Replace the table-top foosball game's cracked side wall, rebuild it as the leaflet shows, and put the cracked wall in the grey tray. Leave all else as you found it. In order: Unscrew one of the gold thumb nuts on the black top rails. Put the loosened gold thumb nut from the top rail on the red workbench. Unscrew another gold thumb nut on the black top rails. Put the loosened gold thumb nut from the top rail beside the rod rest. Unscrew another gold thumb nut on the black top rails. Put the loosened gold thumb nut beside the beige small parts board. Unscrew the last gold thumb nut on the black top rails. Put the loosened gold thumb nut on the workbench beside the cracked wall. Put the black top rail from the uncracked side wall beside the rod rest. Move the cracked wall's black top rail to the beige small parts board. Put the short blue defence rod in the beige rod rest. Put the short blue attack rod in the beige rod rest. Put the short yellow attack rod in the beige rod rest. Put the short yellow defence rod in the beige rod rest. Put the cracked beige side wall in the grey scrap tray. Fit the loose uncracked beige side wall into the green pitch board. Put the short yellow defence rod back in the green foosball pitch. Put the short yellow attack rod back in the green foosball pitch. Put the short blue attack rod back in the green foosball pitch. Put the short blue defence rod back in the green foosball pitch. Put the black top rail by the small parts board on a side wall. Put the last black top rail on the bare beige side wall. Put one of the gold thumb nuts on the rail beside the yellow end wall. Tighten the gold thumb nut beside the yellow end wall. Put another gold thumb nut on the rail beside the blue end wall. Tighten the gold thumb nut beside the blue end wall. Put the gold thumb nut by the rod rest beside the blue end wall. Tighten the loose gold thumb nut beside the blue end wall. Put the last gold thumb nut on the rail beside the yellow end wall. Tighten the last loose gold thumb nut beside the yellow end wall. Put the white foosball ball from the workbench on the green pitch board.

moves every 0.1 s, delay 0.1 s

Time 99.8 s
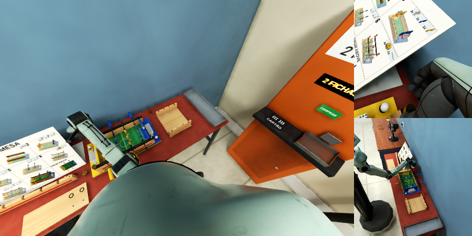C554 R347678342504600502407503536044t519522649i531586650m508585649r487548579e443645283 E477554

Rt496508498
Rt497509498
Rt498510498
R499499503t498510499
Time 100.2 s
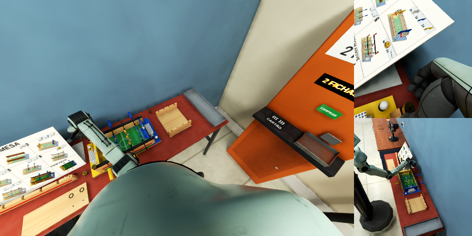C554 R348678342504600501407503535043t517523649i531586650m508585649r487548579e444645283 E477554

R499499505t499511499
R499499508
R499499508t500513498
R497500507
